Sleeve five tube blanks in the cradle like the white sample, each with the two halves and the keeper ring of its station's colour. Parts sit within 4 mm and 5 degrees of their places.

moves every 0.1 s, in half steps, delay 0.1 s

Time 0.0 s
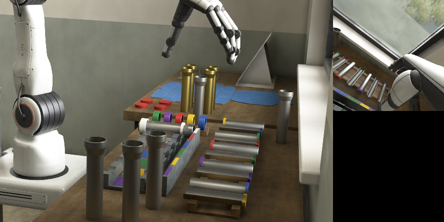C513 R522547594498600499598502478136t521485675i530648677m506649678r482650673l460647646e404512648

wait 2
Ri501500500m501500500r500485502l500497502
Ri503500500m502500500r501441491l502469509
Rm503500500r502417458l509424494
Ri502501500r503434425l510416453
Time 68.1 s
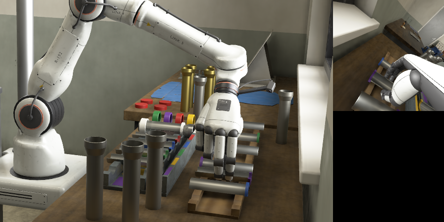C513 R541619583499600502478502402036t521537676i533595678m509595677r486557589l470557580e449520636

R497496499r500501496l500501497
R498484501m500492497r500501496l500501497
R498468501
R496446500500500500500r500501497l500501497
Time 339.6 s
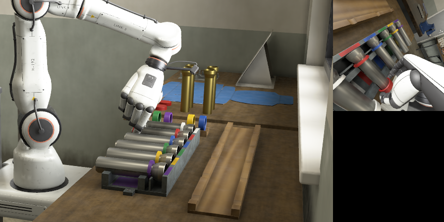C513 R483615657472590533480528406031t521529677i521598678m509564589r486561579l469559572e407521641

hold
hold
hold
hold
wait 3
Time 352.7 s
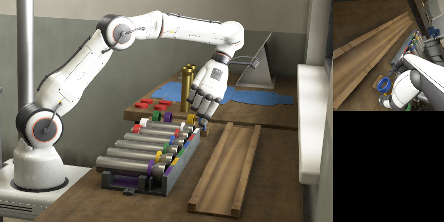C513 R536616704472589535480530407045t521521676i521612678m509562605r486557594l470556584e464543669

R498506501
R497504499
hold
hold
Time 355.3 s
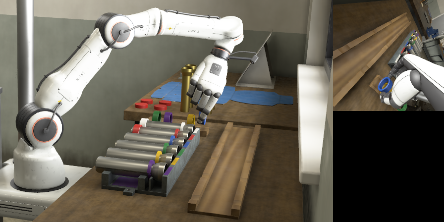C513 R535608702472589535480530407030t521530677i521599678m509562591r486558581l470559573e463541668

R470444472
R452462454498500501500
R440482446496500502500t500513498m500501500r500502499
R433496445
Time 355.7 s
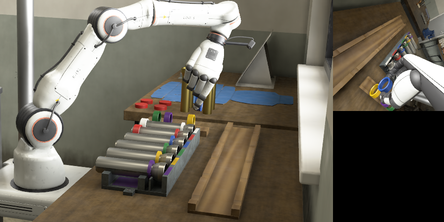C513 R528597695473590535479530407030t521530677i521599678m509563589r486560580l469559572e453533662

R429502442496500502500
R429500438495500503500
R430500440
R428500440495498503500
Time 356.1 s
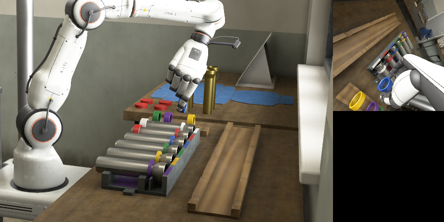C513 R514598683472590534479529407030t521530677i521599678m509564589r486561579l469559572e437525653

R430498440
R432498439495500503500
R431498437495500503500
R430496440495500503500
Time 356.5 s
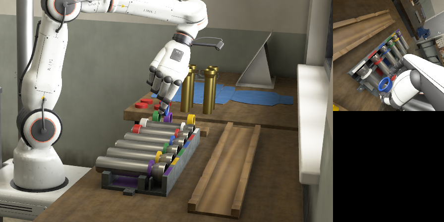C513 R499598670472591532479527406030t521530677i521599678m509564589r486561579l469559572e421521646

R430496440495498503500
R432498439495498503500
R435498444495500503500
R435498446494500505500
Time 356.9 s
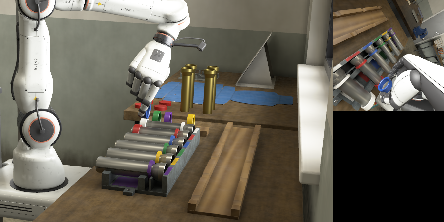C513 R484597657472591530479525405030t521530677i521599678m509564589r486561579l469559572e404521640

R439504444
R443514443495498503500
R458534451
R474554463
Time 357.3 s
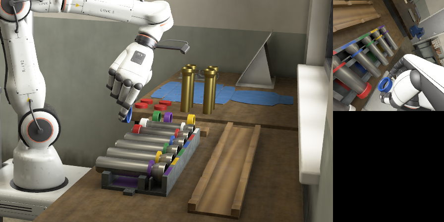C513 R471599645472592528479523405030t521530677i521599678m509564589r486561579l469559572e391524638

R487560477
R494552487
R497538495
R501528497
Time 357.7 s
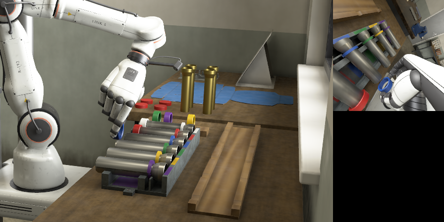C513 R469612641470591527479522405030t521530677i521599678m509564589r486561579l469559572e391524639

hold
R499502498
R499498498
hold
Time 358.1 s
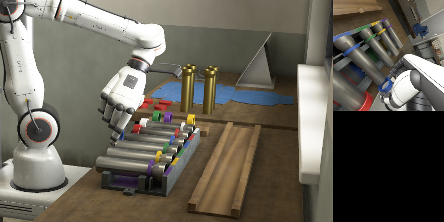C513 R469614641470592527479521404030t521530677i521599678m509564589r486561579l469559572e391523639

hold
hold
R500500500
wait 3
R502498499
R503498497
R504498494499502498500
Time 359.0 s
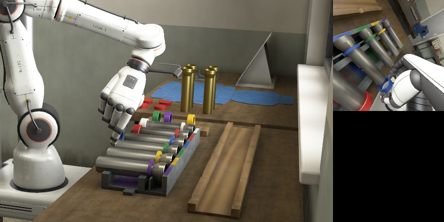C513 R469614641471592527479521404030t521530677i521599678m509564589r486561579l469559572e392523639

R504500494
R506500493498502496500
R508500494
R509498496
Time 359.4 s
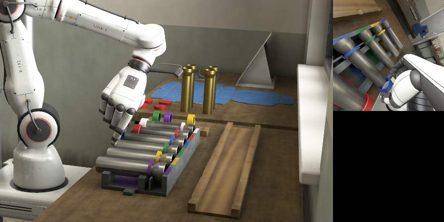C513 R470614640473593526478521405030t521530677i521599678m509564589r486561579l469559572e392523639

R510498498499500498500
R508500498
hold
R504500498
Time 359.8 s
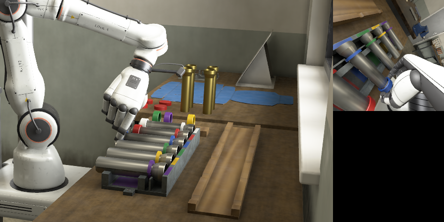C513 R472615639473593526479521404030t521530677i521599678m509564589r486561579l469559572e393523640

hold
hold
R499498498
hold
hold
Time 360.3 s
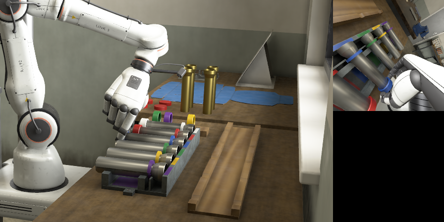C513 R473615639473593526479521404030t521530677i521599678m509564589r486561579l469559572e394523640

R502500499
hold
R504498498
R503496497
R504498498
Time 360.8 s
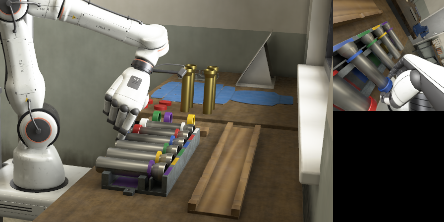C513 R473615639473593526479521404030t521530677i521599678m509564589r486561579l469559572e394523640

R504498498
R505498497
R505498497
hold
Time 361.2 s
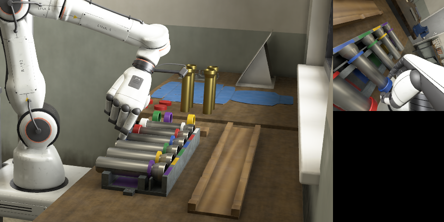C513 R474614639473593526479521404030t520530677i521599678m509564589r486561579l469559572e395523640

hold
hold
hold
hold
R502500499
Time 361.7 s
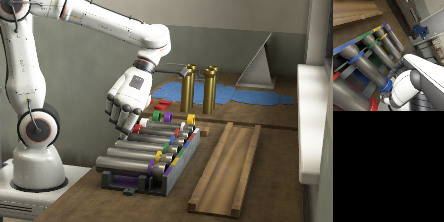C513 R474614639473593526479521404030t520530677i521599678m509564589r486561579l469559572e395523640

R504502498
R505500497
R505500497
R507498497
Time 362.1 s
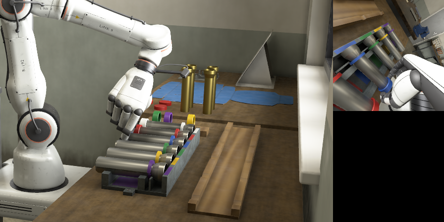C513 R476615639473593526479520404030t521530677i521599678m509564589r486561579l469559572e397522640

R508498498
R509498496
hold
R503498497
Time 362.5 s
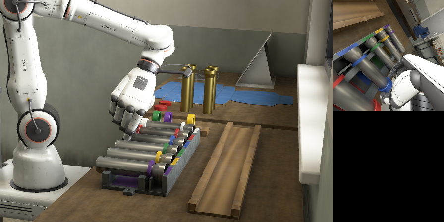C513 R477615638473593526479521404030t521530677i521599678m509564589r486561579l469559572e398522641

hold
hold
hold
hold
R500500500
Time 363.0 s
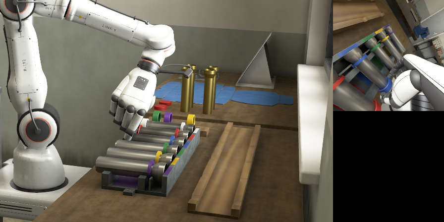C513 R478615638473593526479521404030t521530677i521599678m509564589r486561579l469559572e398522641

R498502501
R498502501
R501500502496500500500
R502500504490500502500
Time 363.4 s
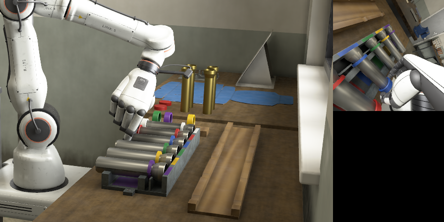C513 R478615638474593525479519404030t520530677i521599678m509564589r486561579l469559572e399522641

R502500504488500503500
R501500502490500502500
R499500503490500502500
R501500502493500503500
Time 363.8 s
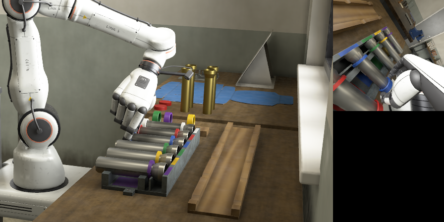C513 R478615638472595516478510403030t520530677i521599678m509564589r486561579l469559572e402522641

hold
R500500500500500500500
hold
hold
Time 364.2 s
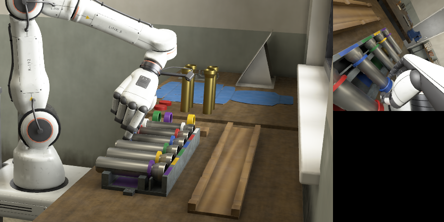C513 R478615639471594515478509403030t520530677i521600678m509564589r486561579l469559572e403521641

R499500498504500498500
R498500496508500498500
hold
hold
